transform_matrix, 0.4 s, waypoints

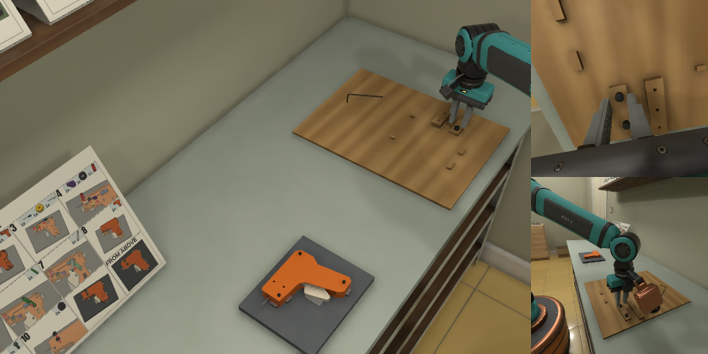R 670 -258 47, 0 0 -100, 94 35 0, 21. Camera -66 717 1060, 60 -34 -73, -53 -85 -4
matrix: -0.351 0.937 0.004 0.670 0.937 0.351 0.000 -0.258 -0.001 0.004 -1.000 0.047; gripper: 0.021

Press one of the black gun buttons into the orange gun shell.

matrix: -0.350 0.937 0.003 0.670 0.937 0.350 0.001 -0.257 -0.001 0.003 -1.000 0.032
